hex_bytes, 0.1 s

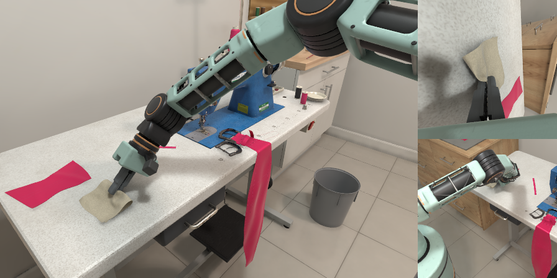R -216 420 476, -53 71 -46, -54 -70 -47, 2. Camera 425, 1 48 88, 100 -2 0

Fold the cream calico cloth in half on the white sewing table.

7FB8177DD800800800B68
